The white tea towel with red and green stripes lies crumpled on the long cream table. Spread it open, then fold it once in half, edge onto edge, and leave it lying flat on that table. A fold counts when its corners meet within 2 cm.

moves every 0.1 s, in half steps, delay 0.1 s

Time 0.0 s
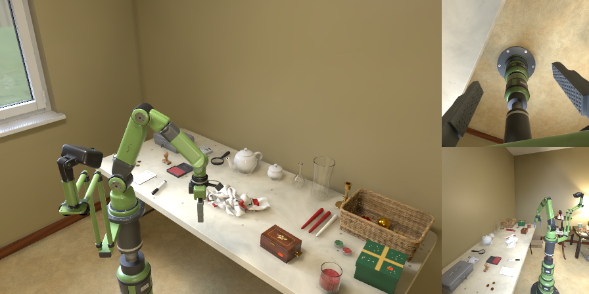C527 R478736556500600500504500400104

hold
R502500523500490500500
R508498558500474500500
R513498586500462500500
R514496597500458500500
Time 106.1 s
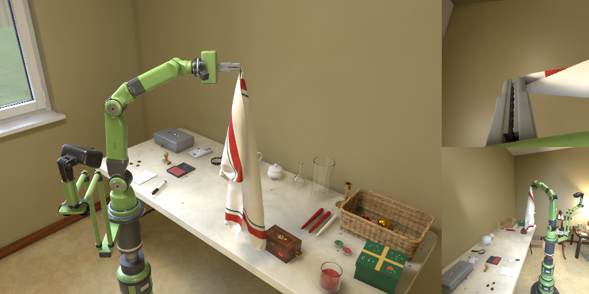C527 R521586564600496496503598482002

hold
hold
hold
hold
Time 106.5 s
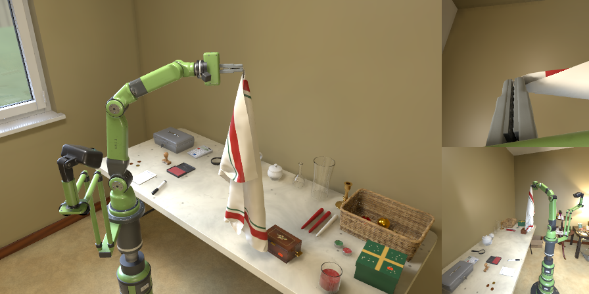C527 R522586563600495495504598482002

R500498500
hold
hold
hold
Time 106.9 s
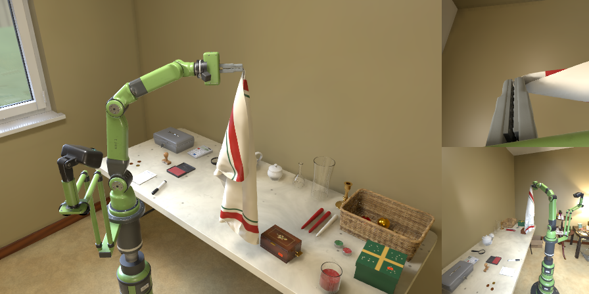C527 R522586563600495495504598482002

hold
hold
hold
hold
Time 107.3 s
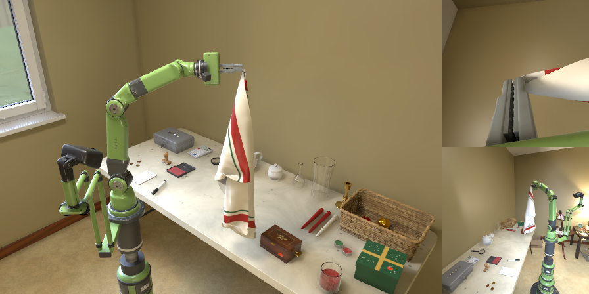C527 R522586563600495495504598482002

hold
hold
hold
hold
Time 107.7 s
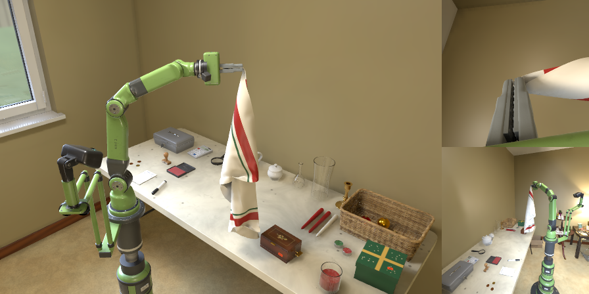C527 R522586563600495495504598482002

hold
hold
hold
hold
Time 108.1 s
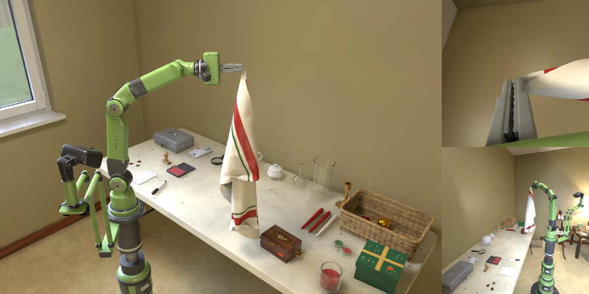C527 R522586563600495495504598482002

hold
hold
hold
hold
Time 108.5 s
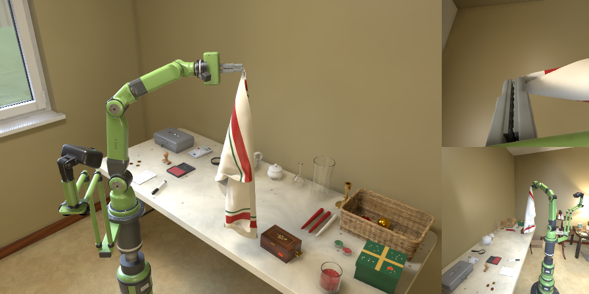C527 R522586563600495495504598482002

hold
hold
hold
hold
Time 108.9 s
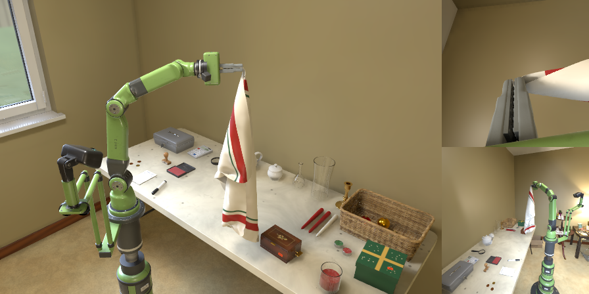C527 R522586563600495495504598482002

hold
hold
hold
hold
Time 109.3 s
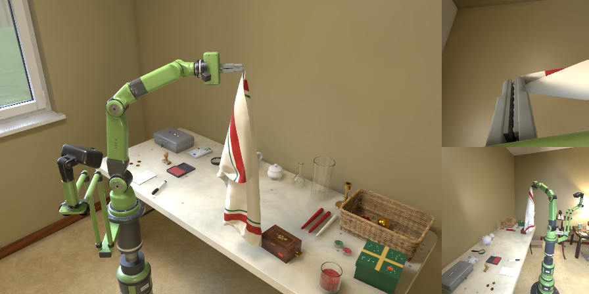C527 R522586563600495495504598482002

hold
hold
hold
hold
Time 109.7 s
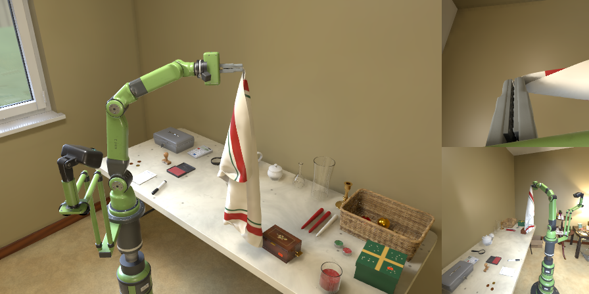C527 R522586563600495495504598482002

hold
hold
hold
hold
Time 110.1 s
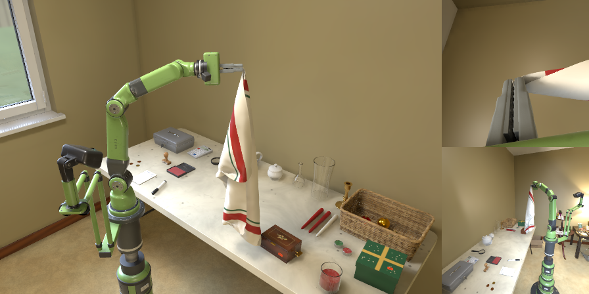C527 R522586563600495495504598482002

hold
hold
hold
hold
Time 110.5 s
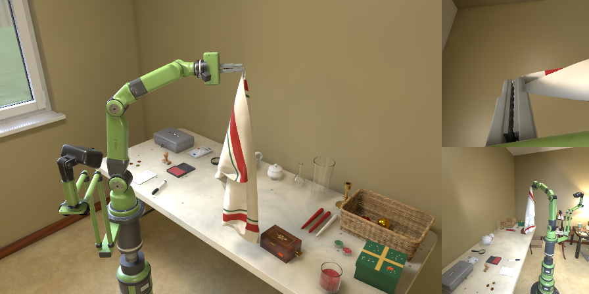C527 R522586563600495495504598482002

hold
hold
hold
hold
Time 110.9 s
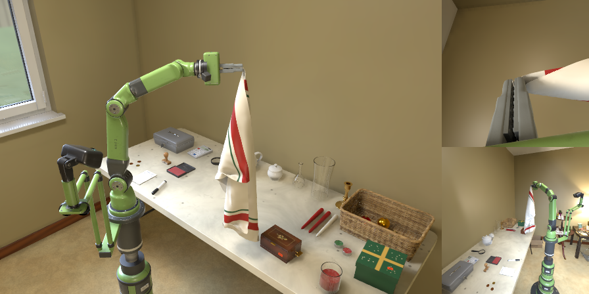C527 R522586563600495495504598482002

hold
hold
hold
hold
